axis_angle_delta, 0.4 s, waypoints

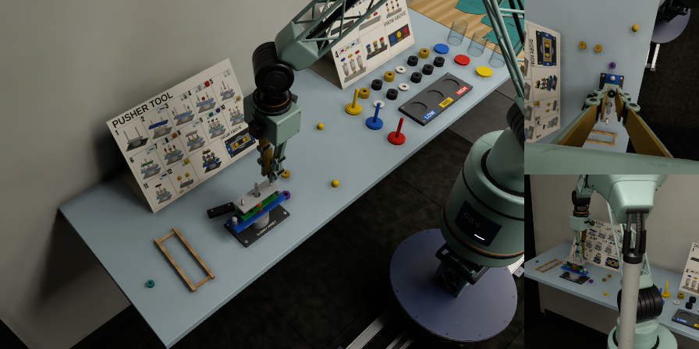R 601 -419 185, 0 0 -100, 0 100 0, 19. Base. Camera 1187 209 1197, -42 -48 -77, -75 66 0

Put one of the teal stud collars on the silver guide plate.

position: 0.1 -0.1 -1.6; gripper: 0.0
base: 0.0 0.0 0.0
